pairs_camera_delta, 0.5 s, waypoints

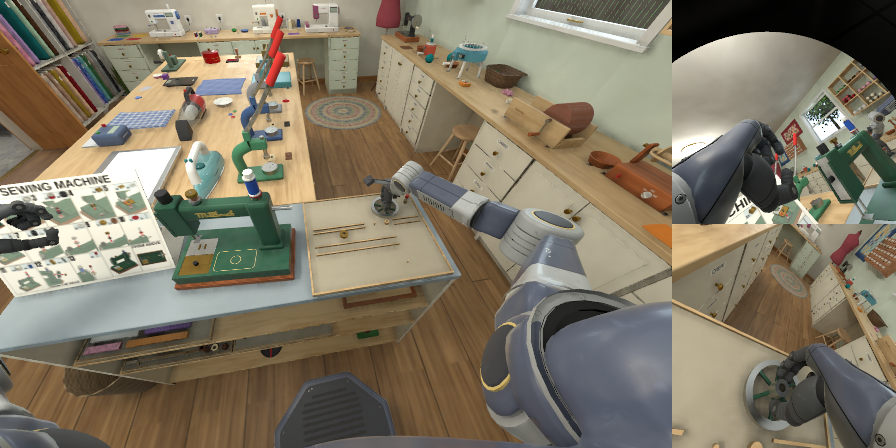R 185 -77 834, -1 65 76, 6 -76 65, 34, tips 15 22 125, 24 71 125, 7 71 126, -10 40 66, -22 39 60. L -570 -3 460, 68 -20 70, -29 81 51, 12, tips 17 -28 106, 17 -66 108, 6 -43 74, -10 -40 66, -21 -39 59. Base. Head -11 50. Camera 624, 0 -64 -77

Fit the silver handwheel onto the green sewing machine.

R: grip=-28 thumb thumb_x=-1 thumb_y=+9 thumb_z=+0 index index_x=+0 index_y=-9 index_z=+0 middle middle_x=+0 middle_y=-11 middle_z=+0 ring ring_x=+0 ring_y=+0 ring_z=-1 little little_x=+0 little_y=+0 little_z=+0 | L: position x=+0 y=+0 z=+0 thumb thumb_x=+0 thumb_y=+0 thumb_z=+0 index index_x=+0 index_y=+0 index_z=+0 middle middle_x=+0 middle_y=-1 middle_z=-1 ring ring_x=+0 ring_y=+0 ring_z=+0 little little_x=+0 little_y=+0 little_z=-1 | base forward=+0 left=+0 turn_left=+0.0
